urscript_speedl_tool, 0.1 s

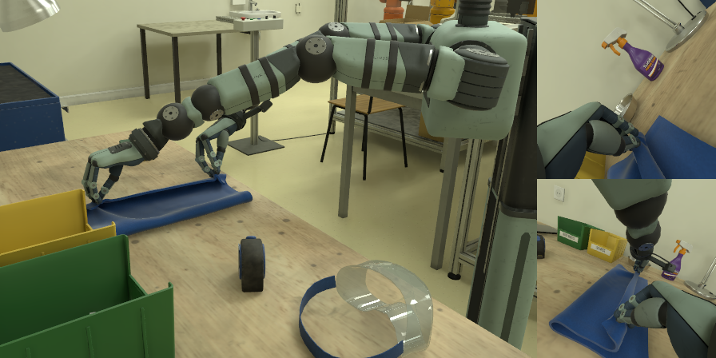R -105 411 1058, 11 84 -53, -87 -17 -46, 0, tips 11 39 105, 18 39 104, 2 46 108, -10 43 100. L -317 414 927, -34 93 -17, 83 38 40, 0, tips 12 -32 105, 19 -44 106, 2 -42 105, -10 -38 102. Camera 1363, 0 38 93, 100 -1 0

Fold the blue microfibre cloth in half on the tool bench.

speedl(in_tool([0.003, -0.005, -0.004, 0.00, 0.00, 0.00]), a=5) # right
rq_move(255) # right
set_thumb([-0.020, -0.130, 0.090]) # right
set_index([0.011, 0.127, 0.069]) # right
set_middle([-0.015, 0.103, 0.043]) # right
set_ring([-0.010, 0.060, 0.010]) # right
speedl(in_tool([0.001, -0.006, -0.003, 0.00, 0.00, 0.00]), a=5) # left
rq_move(255) # left
set_thumb([-0.017, 0.122, 0.078]) # left
set_index([0.014, -0.115, 0.059]) # left
set_middle([-0.002, -0.086, 0.026]) # left
set_ring([-0.010, -0.063, 0.010]) # left
